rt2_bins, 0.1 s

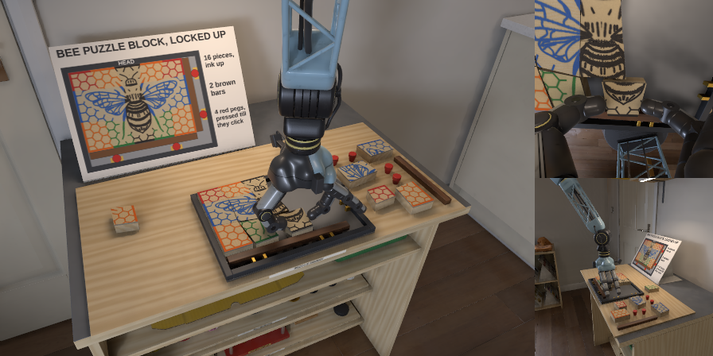R 641 -64 36, 0 0 -100, -31 -95 1, 45, tips 0 -36 158, 30 125 157, 0 33 161, -30 125 156. Camera 263 371 591, 58 -54 -62, -68 -74 1

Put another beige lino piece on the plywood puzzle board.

0 128 128 128 128 128 128 183 128 125 129 128 128 128 128 129 128 128 127 129
